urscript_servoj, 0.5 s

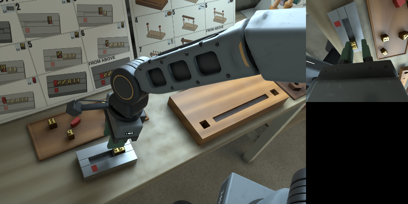R joints 7 18 119 13 38 -59, 469 -26 853, 13 12 -98, 68 -74 0, 25. Torso joints 405. Camera 332 273 1389, 14 -63 -76, -91 -39 15
servoj([0.1253, 0.3067, 2.0706, 0.2205, 0.6615, -1.0355])
rq_move(187)
set_torso([0.405])

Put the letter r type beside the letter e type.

servoj([0.2166, 0.3379, 2.0318, 0.1827, 0.6389, -0.7813])
